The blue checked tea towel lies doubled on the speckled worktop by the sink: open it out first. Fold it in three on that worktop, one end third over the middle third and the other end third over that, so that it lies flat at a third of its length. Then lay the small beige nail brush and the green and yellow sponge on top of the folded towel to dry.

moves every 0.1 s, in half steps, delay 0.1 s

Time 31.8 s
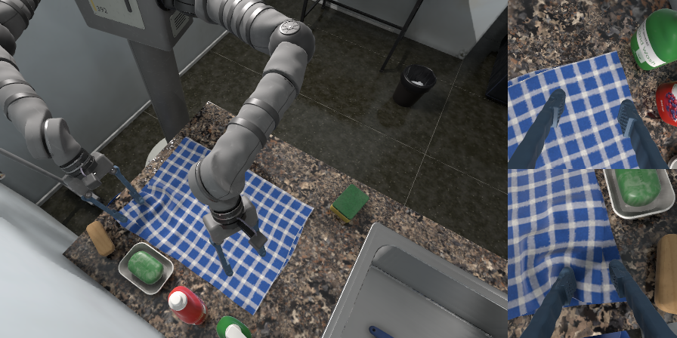C561 R428682321545585472444502417044e344620402 L503671286520591465414500450070e525601384

R533476566498500502500
R525490554
hold
hold
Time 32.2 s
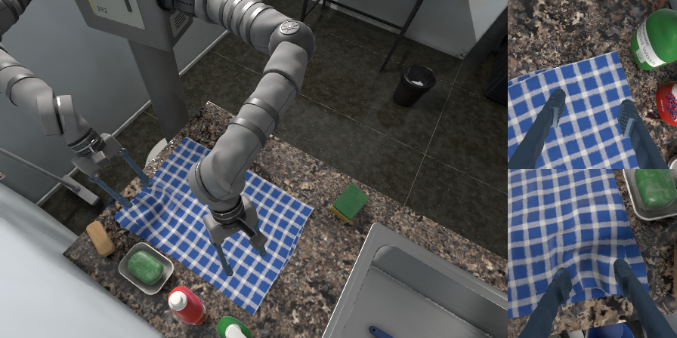C561 R433677330544585470444500417056e340615403 L503671286520591465414500450070e525601384

hold
hold
hold
hold
hold
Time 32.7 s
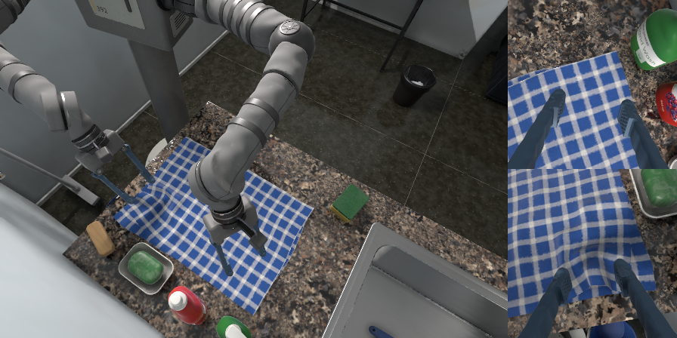C561 R434677331544585470444500417056e340614403 L503671286520591465414500450070e525601384

R504518496
R508538492
R510552488
R510554488500500500481
R508540490
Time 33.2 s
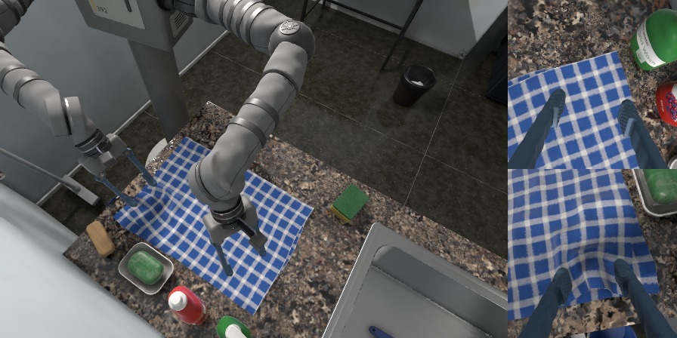C561 R435681330544585471444500417056e342617403 L503671286520591465414500450070e525601384

R504524492498500500462
R502510496
R500504500498500500460
R500504500500500500460
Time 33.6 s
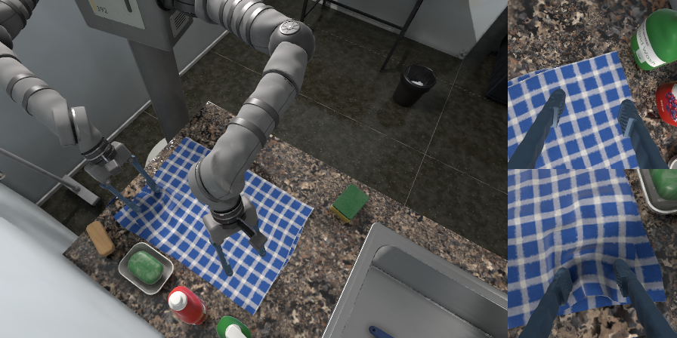C561 R436686329544585470445500417047e344620403 L503671286520591465414500450070e525601384

R500504500500500500490
R500506500500500500495
hold
R502506500
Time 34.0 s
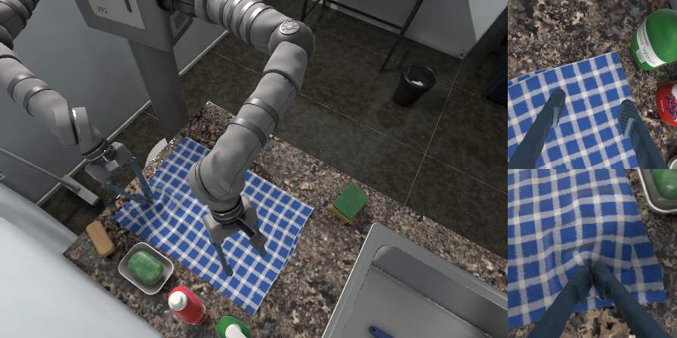C561 R436687329544585470445500417005e344621403 L503671286520591465414500450070e525601384

hold
R502502498
hold
hold
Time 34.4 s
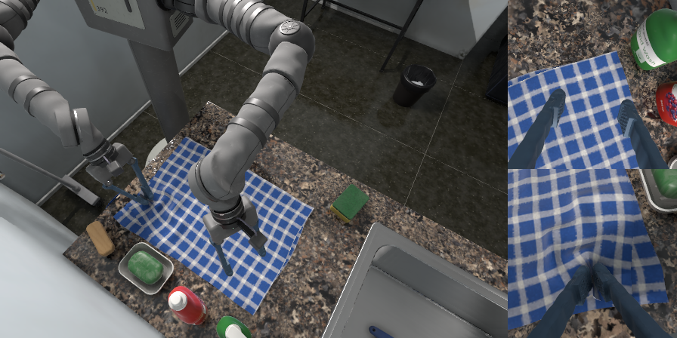C561 R436687329544585470445499417002e344621403 L503671286520591465414500450070e525601384

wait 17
R506462502496500494500
R512422504492498486500
R522390508488498480500
R532380514488496478500
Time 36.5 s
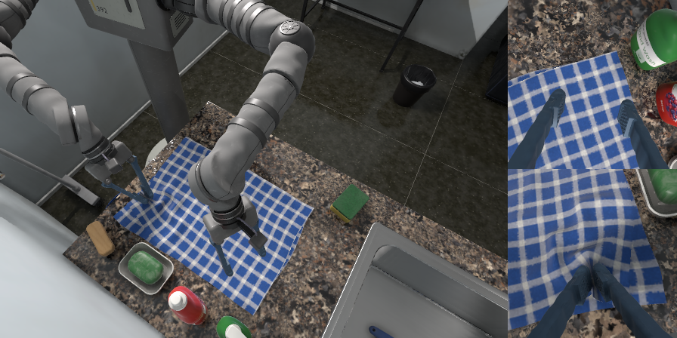C561 R437683329546583469445499417002e342619403 L503671286520591465414500450070e525601384

R546382519488496476500e472476502
R558386525486496476500e482480502
R568394533486496476500e492484502
R577402539486496476500e500486500
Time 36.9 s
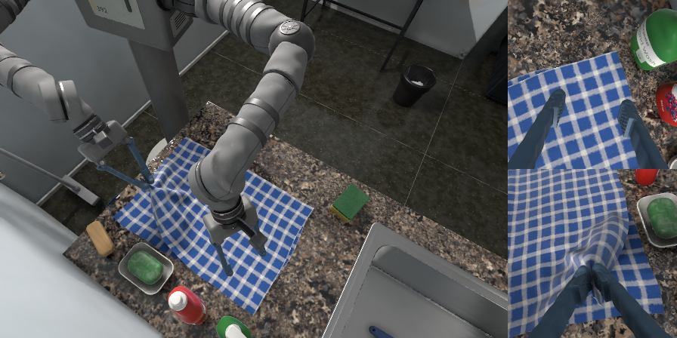C561 R443665332556575464446500416002e337615403 L503671286520591465414500450070e525601384

R585412545486498476500e510490498
R591422547486498476500
R599438551488498480500
R599452551490498486500
